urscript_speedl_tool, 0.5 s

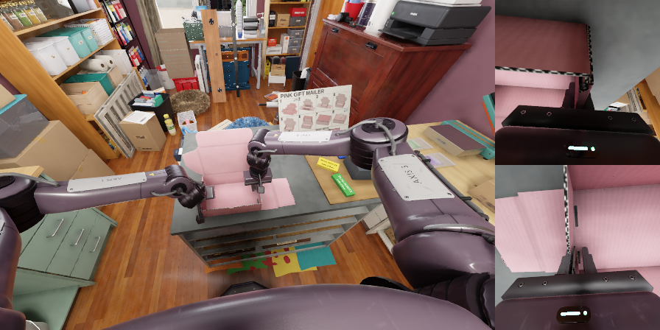R 40 631 412, -1 100 8, -99 0 -15, 18. L -187 617 377, -8 84 54, -99 -1 -13, 9. Base. Head -9 49. Camera 647, 0 75 66, 100 0 0

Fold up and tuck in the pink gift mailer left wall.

speedl(in_tool([0.004, 0.002, -0.007, 0.00, 0.00, -0.06]), a=5) # right
rq_move(214) # right
speedl(in_tool([0.007, 0.000, 0.014, 0.01, -0.03, 0.01]), a=5) # left
rq_move(222) # left
set_base([0.000, 0.000, 0.000])
set_head([0.00, 0.00])
